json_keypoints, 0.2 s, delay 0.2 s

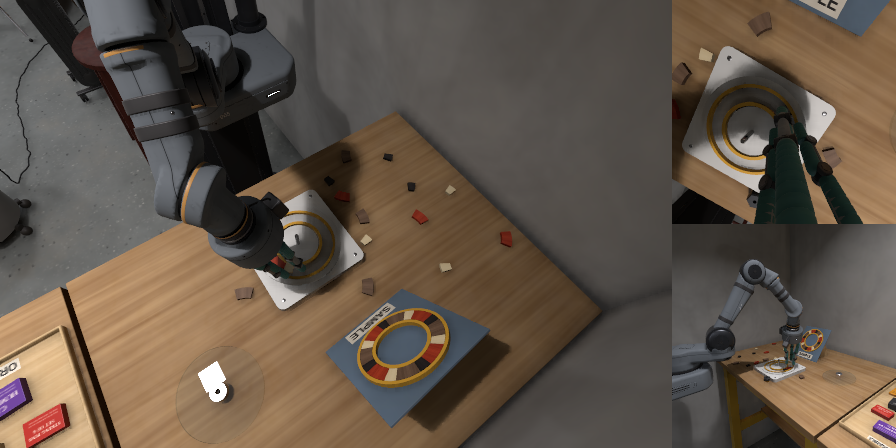R 550 -88 52, 15 27 -95, 95 -32 5, 26. Base. Camera 785 -159 681, -37 28 -89, 57 82 2
{"arm": {"points": [533.0, -120.5, 166.1, 528.5, -80.7, 50.6, 572.4, -95.5, 53.2]}, "base": [0.0, 0.0, 0.000]}

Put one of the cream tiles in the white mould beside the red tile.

{"arm": {"points": [533.0, -120.4, 161.4, 531.1, -81.3, 46.0, 570.6, -95.0, 48.3]}, "base": [0.0, -0.2, 0.000]}
